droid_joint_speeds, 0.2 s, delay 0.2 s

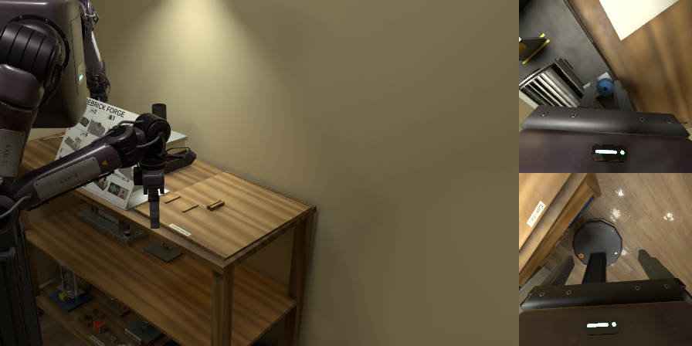R joints -22 8 -24 133 -5 -109 30, 288 -106 188, 0 0 -100, 0 -100 0, 110. L joints -13 91 -72 54 -6 36 -2, 95 754 74, 1 -1 -100, -100 -2 -1, 26. Torso joints 930. Base. Camera 283 -1176 776, 22 89 -41, 98 -21 6

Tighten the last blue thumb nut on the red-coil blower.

[0.00, 0.00, 0.00, 0.00, 0.00, 0.00, 0.00, 0.00, 0.00, -0.01, 0.02, -0.02, -0.04, 0.01, -0.52, 1.00, 0.000, 0.000, 0.000, 0.00]
